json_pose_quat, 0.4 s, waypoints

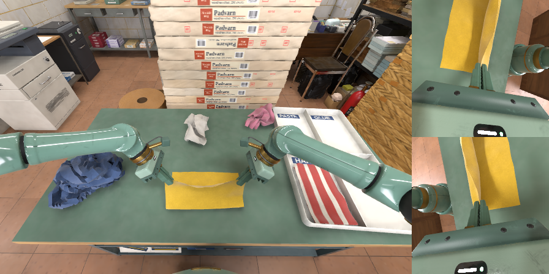R 394 -119 926, -18 51 -84, 98 -1 -22, 2. L 396 127 926, -19 -50 -85, -98 1 22, 2. Base. Head 0 48. Camera 119 0 1458, 67 0 -74, 0 -100 0
{"right": {"position": [0.394, -0.119, 0.926], "rotation": [0.259, -0.702, -0.654, -0.110], "gripper": 0.002}, "left": {"position": [0.396, 0.127, 0.926], "rotation": [0.256, 0.696, -0.662, 0.107], "gripper": 0.002}, "base": [0.000, 0.000, 0.000], "head": [0.001, 0.836]}

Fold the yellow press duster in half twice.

{"right": {"position": [0.426, -0.118, 0.906], "rotation": [0.318, -0.709, -0.628, -0.040], "gripper": 0.000}, "left": {"position": [0.428, 0.126, 0.906], "rotation": [0.319, 0.705, -0.632, 0.037], "gripper": 0.000}, "head": [0.000, 0.836]}
